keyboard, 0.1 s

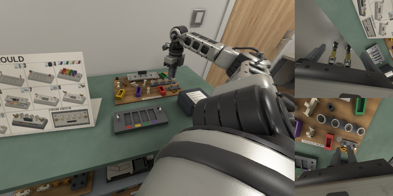R 135 310 559, -1 100 1, 72 0 69, 21. L -341 99 117, 0 100 0, 59 0 80, 110. Base. Head -53 40. Camera 403, 0 64 77, 100 0 0

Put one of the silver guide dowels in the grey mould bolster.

R> d1 f5 s1
